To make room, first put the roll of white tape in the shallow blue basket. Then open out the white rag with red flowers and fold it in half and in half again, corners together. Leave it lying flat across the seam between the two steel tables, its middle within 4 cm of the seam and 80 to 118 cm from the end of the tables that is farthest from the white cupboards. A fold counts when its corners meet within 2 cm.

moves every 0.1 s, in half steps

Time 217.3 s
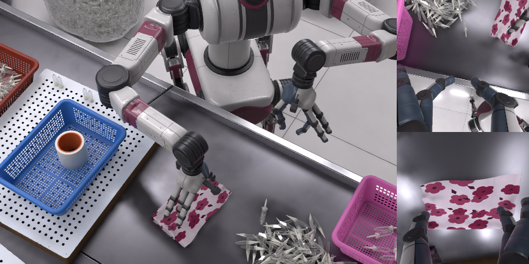C554 R497894476505600497439501421126t500425645i523602629m500574646r477603629e437843537 L564863517489594467408503539030t500525645i523398630m500477647r477397629e639829571

R568514455503496505500e590500463
R552520466e566506476
R529514482
hold
R500502498498500500500
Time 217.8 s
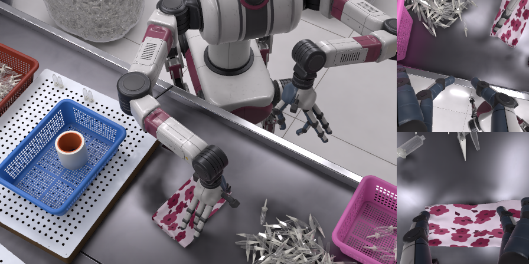C554 R507897470503600499440501420126t500425645i523602629m500574646r477603629e452843530 L564864517489594467408503539030t500525645i523398630m500477647r477397629e639829571

hold
hold
R500512500
R500524502
R501530504498500500500
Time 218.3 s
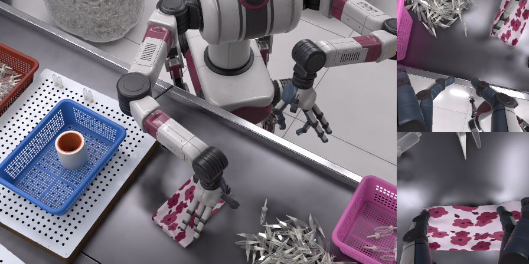C554 R507901470503600498440500420126t500425645i523602629m500574646r477603629e452844531 L564864517489594467408503539030t500525645i523398630m500477647r477397629e639829571

R500526502
R500514502
R498506502
R495506503
R491504506
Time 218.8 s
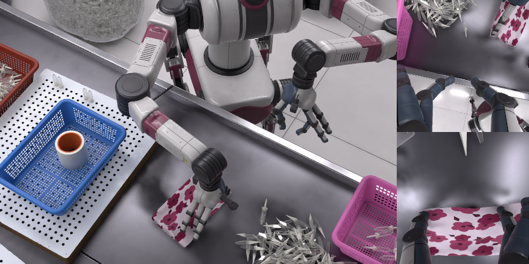C554 R506903471503600497440500420126t500424644i523602629m500574646r477603629e451845531 L564864517489594467408503539030t500525645i523398630m500477647r477397629e639829571

R487504507
R487504507
R485504507t500501501
R488504509
R491504506t500502501
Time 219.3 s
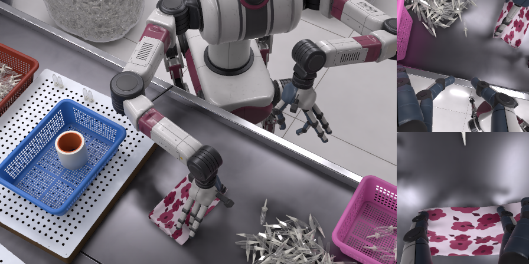C554 R503903473503600497440500420126t500423644i523602629m500574646r477603629e447845532 L564864517489594467408503539030t500525645i523398630m500477647r477397629e639829571

Rm500500501
hold
hold
Rt500503501
Rm500499500 L481508496496500499500
L445526491487502497500
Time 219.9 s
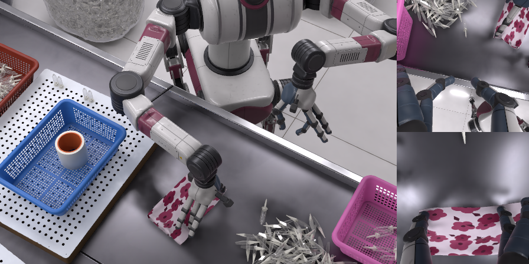C554 R503903473503600497440500420126t500424645i523602629m500574647r477603629e446845532 L562864516489593466408503539030t500525645i523398630m500477647r477397629e638829570

Rm500499500 L414542488481504496500
L401548488478506494500
Rt500503502 L401548486479506496500e427516462
L401548486477504497500e421520466
L401548486477504497500e416520469
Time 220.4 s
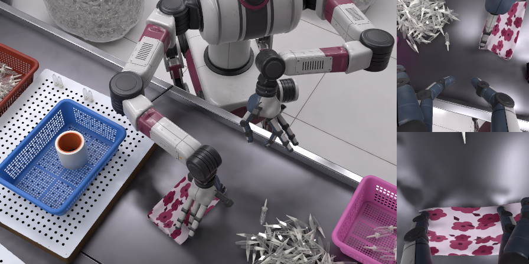C554 R503903473503600497440500420126t500424645i523602629m500574647r477603629e447845532 L538876513491586450410515541030t500525645i523398630m500477647r477397629e620832561

Rm500498500 L399546489476506495500
L401548486476506495500
Rm500499500 L403550486477504497500
L409550485479504498500
Rt500503501 L422550480483504497500
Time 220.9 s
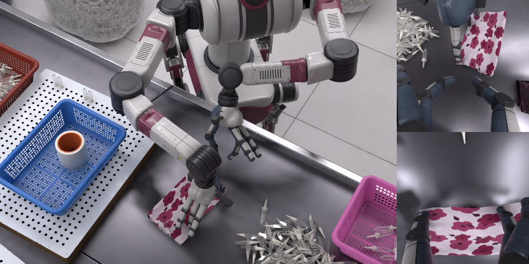C554 R503903473504600498440500420126t500424645i523602629m500574646r477603629e447845532 L513888509492575435413526541030t500525645i523398630m500477647r477397629e596837556

L441552474487504499500
L461554469
L477550470
Rt500502501 L487540478
L496526489
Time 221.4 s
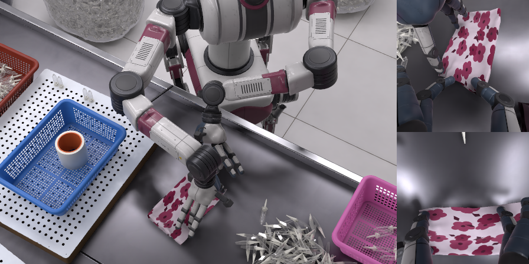C554 R503903473504600498440500420126t500424645i523602629m500574646r477603629e446845532 L503900502492572431414529541030t500525645i523398630m500477647r477397629e585844556

Rt500503500
R498506500501498504500m500500501
R496506499504496509500 L502506498
R494504499507496513500
R492504500507496513500t500501501 Lt500502501
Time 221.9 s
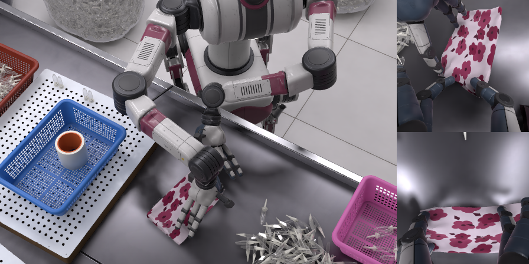C554 R502903473500600500441500419126t500425644i523602629m500575647r477603629e449845531 L503901502491572431414529541029t500523645i523398630m500477647r477397629e585845556

R492504502507494513500m500498501
R490504502509494512500 Lt500503501
R494504499506496511500e521506493
R496504499504498507500m500498500 Lt500504501
hold
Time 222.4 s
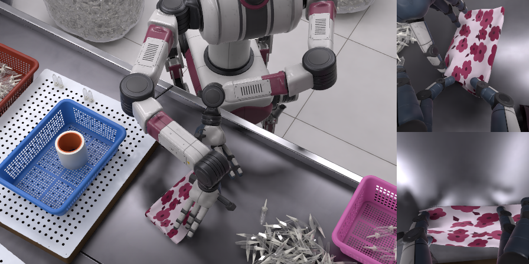C554 R500903474490599506444500417126t500425645i523602629m500574647r477603629e454845530 L503901502491572431413529541029t500523645i523398630m500477647r477397629e585845556

hold
Lt500504501
R498502500
R498498500498500500500
R495494503496500499500t500501501 Lt500505501
R493492506494498499500m500501500
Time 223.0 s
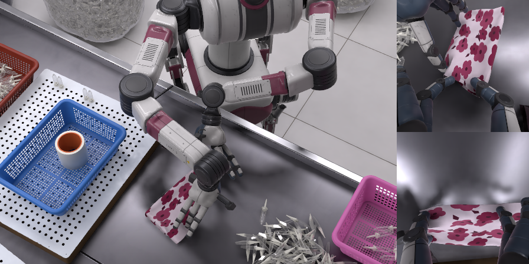C554 R500902474490599505444499417126t500425645i523602629m500573647r477603629e453844530 L503901502491572431413529541029t500524645i523398630m500477647r477397629e585845556

R493494508494498499500
R493498508493500497500t500499500
R495502505
R495506503498500498500
R498508500 Lt500505502
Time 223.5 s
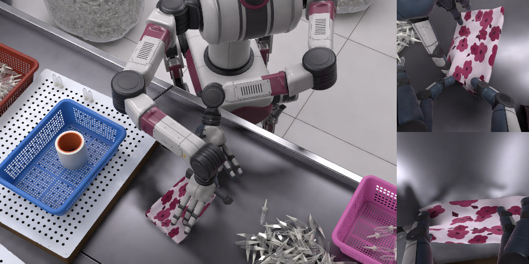C554 R498902476492600500445496417126t500424645i523602629m500574647r477603629e448844532 L503901502491572431413529541030t500524645i523398630m500477647r477397629e585845556

R498506500498500500500
Rt500501500
R500504500500500500500
hold
Rt500501500 Lt500505501
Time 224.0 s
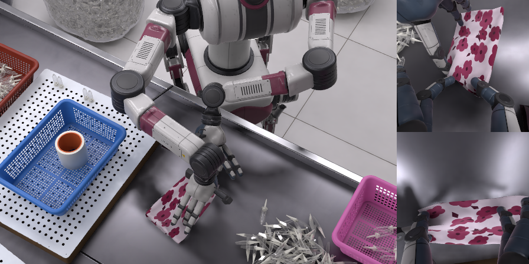C554 R498902476492600500445496417126t500424645i523602629m500574647r477603629e447844532 L503901502491572431413529541030t500524645i523398630m500477647r477397629e585845556

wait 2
L500506500
Rt500502500 L498504500502500500500
L495504503502502502500
L493504506
Rt500502501 L493504508500502502500
L494506509501504504500
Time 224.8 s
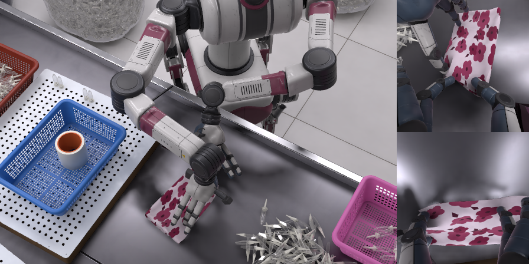C554 R498902476492600500445496417126t500424644i523602629m500574647r477603629e447844532 L501901503489572431413527542031t500525645i523398630m500477647r477397629e585845556

L494506509501504504500
L493506508501504504500
L493506508501502504500e504512499
R500504498t500501501 L495506505501502504500
Lt500503501
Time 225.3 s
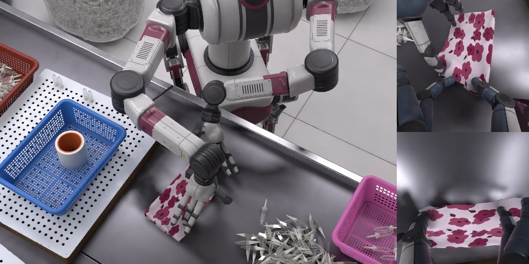C554 R498902476492600500445496417126t500424644i523602629m500574647r477603629e447844532 L500901505484571432414523545031t500526645i523398630m500477647r477397629e587847556

L498504502
hold
Rt500502501
hold
Lt500502500
R500506498502498500500
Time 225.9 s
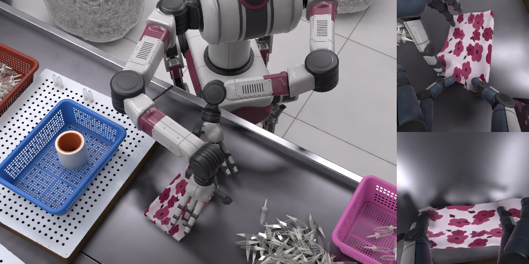C554 R498902476492600501445496417126t500424645i523602629m500574647r477603629e447844532 L499901506483571432414523545031t500526645i523398630m500477647r477397629e587847556

R500510498505498497500t500503501m500498500
R499510496505498497500t500510500m500490500
R497506495t500505502i500500501m500495502r500499501
R496504493t500509503i500498502m500487504r500496504 Lt500501501
R494504493t500514503i500494505m500479504r500494505
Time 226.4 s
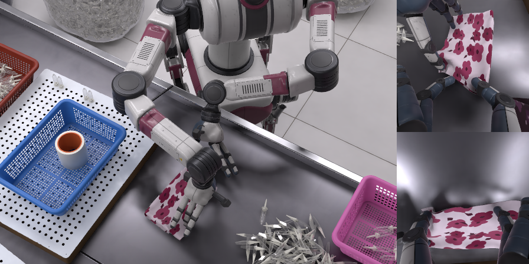C554 R498902475494600504446500416120t500429646i523602630m500566649r477601631e448844532 L499901506484571432414523545031t500525645i523398630m500477647r477397629e587847556

R495506495t500516503i500494505m500477503r500494505
R495508495i500494505r500494505
R497510495t500510501i500494505m500486501r500494505 Lt500501500
R497512495t500509500i500493505m500488500r500493505 L502504498
R497512496t500510500i500493504
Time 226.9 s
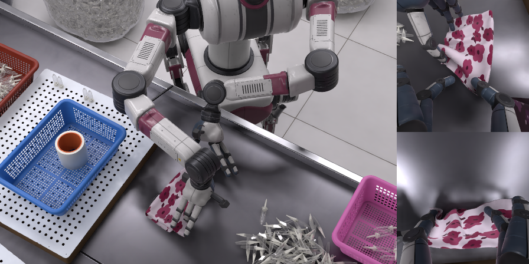C554 R497902473494600503446499416089t500442648i523592638m500549650r477591639e448844532 L499901506483571432414523545030t500525645i523398630m500477647r477397629e587847556

Rt500509499i500493504m500491499
Rt500506498i500493504m500496498r500496503
Ri500493504m500499498r500495503
Rt500504498i500493504r500498501
Rt500505499i500499501m500499499r500503498
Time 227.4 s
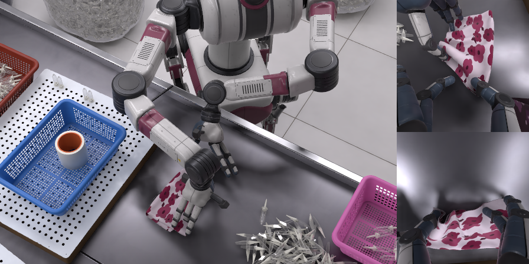C554 R496903473494600503446499416081t500448645i523582643m500546647r477586642e448844532 L499901506483571432414523545030t500524645i523398630m500477647r477397629e587847556

Ri500504498r500504497
Rt500504500i500508495m500498500r500504497
Rt500504500i500509495r500504497
Ri500507495
Ri500505497m500497500r500503498
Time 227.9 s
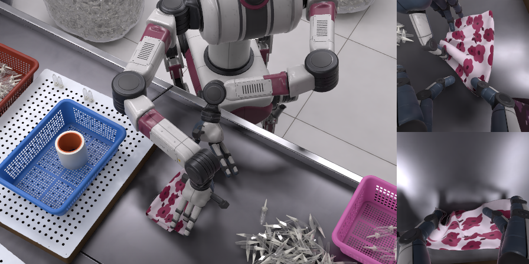C554 R496903473494600503446499416078t500451645i523592638m500546647r477592637e448844532 L499901506484571432414523545030t500524645i523398630m500477647r477397629e587847556

Rt500502500i500503498m500498500r500503498 Lt500502500
R502506502t500493502i500505497m500507502r500505497
R504506501500502500500t500484503i500507494m500521502r500508494
R505506503t500475500i500507494m500527500r500508493 Lt500502501
R505508503502502500500t500477498i500504497m500523498 Lt500502501
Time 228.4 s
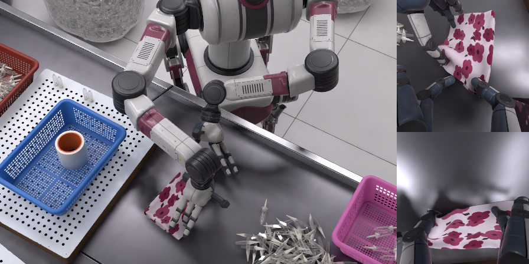C554 R497902474494600503445499417118t500433647i523598633m500568648r477600631e448844532 L499901506484571432414523545030t500525645i523398630m500477647r477397629e587847556

R505508503t500484496i500504496m500516496
R505506503500502500500t500490496i500504496r500504496
R505504503498502500500r500504496
R505504503498502500500i500502498m500501499
R504502501500502500500t500499499m500499500
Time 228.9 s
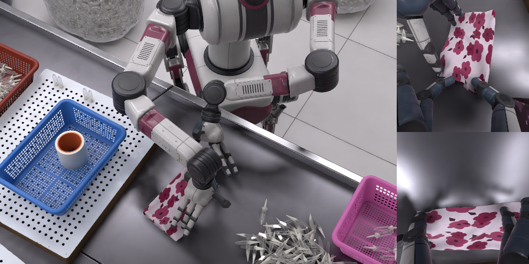C554 R498903475494600503443500418126t500419643i523602629m500579645r477599632e448844532 L500901506484571432414523545030t500525645i523398630m500477647r477397629e587847556

R504502501500504500500m500497501
R505502503t500501500m500496501
R505502503t500503502m500495502
R505502503500502500500t500504502r500504496
R505502503t500505502m500497501
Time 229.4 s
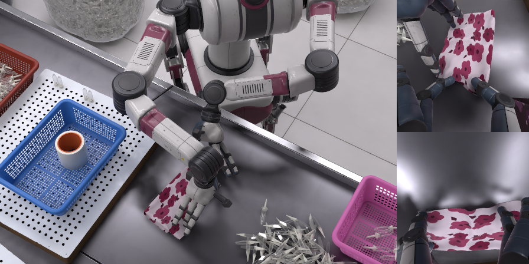C554 R499903475494600503441499419126t500422644i523603629m500575646r477599633e448844532 L500901506484571432414523545030t500525645i523398630m500477647r477397629e587847556

R505502503500502500500m500497501
R503504504500502500500t500504502
R503504504500502500500m500498501r500504496 Lt500501500
R502502502
R505502503496502503500
